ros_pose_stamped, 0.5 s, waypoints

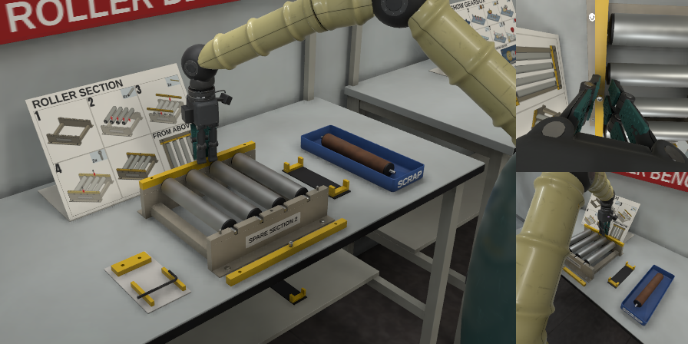R 889 -14 116, 0 0 -100, -89 45 0, 18. Camera -59 959 783, 55 -69 -47, -78 -62 -1
pose: {position: {x: 0.8889, y: -0.0142, z: 0.1160}, orientation: {x: -0.525, y: 0.851, z: -0.001, w: 0.000}}
gripper: {position: 0.0176}

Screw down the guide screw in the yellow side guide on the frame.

pose: {position: {x: 0.9035, y: -0.0132, z: 0.1157}, orientation: {x: -0.906, y: 0.423, z: 0.002, w: 0.001}}
gripper: {position: 0.0177}
